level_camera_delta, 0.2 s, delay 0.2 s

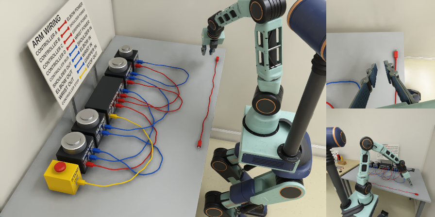R 220 964 1448, -4 87 49, 100 0 7, 25. Base. Camera 1055, 0 68 73, 100 0 0

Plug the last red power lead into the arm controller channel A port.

R557521537500530500500 B500500500
